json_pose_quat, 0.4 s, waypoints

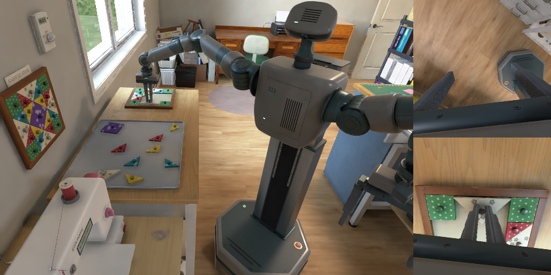R 165 -879 885, 0 0 -100, 65 -76 0, 14. L 440 433 1119, 0 0 -100, 0 -100 0, 128. Base. Camera 954 390 1594, -60 -57 -56, -71 70 5
{"right": {"position": [0.165, -0.879, 0.885], "rotation": [0.000, -0.938, -0.346, 0.001], "gripper": 0.014}, "left": {"position": [0.440, 0.433, 1.119], "rotation": [0.000, -1.000, 0.000, 0.001], "gripper": 0.128}, "base": [0.000, 0.000, 0.000]}

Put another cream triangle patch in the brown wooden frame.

{"right": {"position": [0.167, -0.877, 0.874], "rotation": [-0.001, -0.939, -0.344, 0.003], "gripper": 0.007}, "left": {"position": [0.440, 0.434, 1.119], "rotation": [-0.001, -1.000, 0.000, 0.001]}}
